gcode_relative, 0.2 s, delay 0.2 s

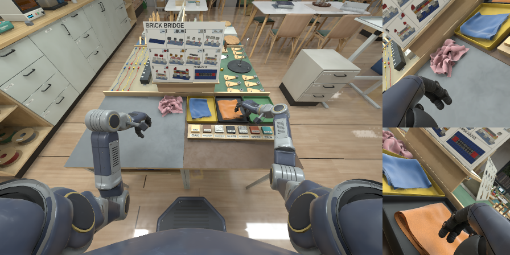R 645 -301 45, 29 20 -94, 76 54 35, 29, tips 15 25 125, 24 68 126, 6 69 125, -10 40 66, -21 39 59. L 449 220 143, 0 0 -100, -98 20 0, 50, tips 15 -14 125, 24 -79 125, 6 -80 125, -10 -40 66, -21 -39 60. Base. Head 0 54. Camera 106 0 644, 58 0 -81, 0 -100 0

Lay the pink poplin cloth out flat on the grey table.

T1 G91 G1 X0.1 Y-0.4 Z0.0 A0.0 B0.0 C0.0 S28.9
T2 G91 G1 X0.0 Y0.0 Z0.0 A0.0 B0.0 C0.0 S50.5
